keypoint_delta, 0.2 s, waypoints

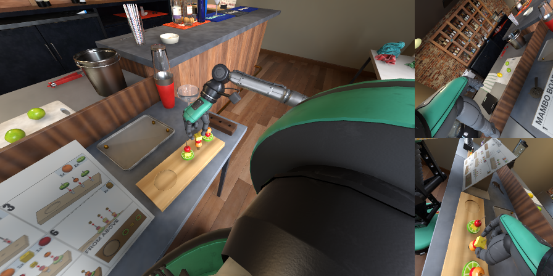R -24 400 380, 5 100 -6, -88 2 -47, 15, tips 15 26 124, 15 68 126, 7 44 71, -10 41 62, -21 39 56. L -514 54 -146, -31 93 18, 41 31 -86, 96, tips 15 12 123, 21 -106 124, 4 -106 125, -13 -107 122, -28 -104 102. Base. Head -43 46. Camera 508, 2 74 67, 100 -3 0

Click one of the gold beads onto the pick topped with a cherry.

R499475500496501498504500502t500500500i500500500m500500501r500500501l501500502 L500500500 B500500500
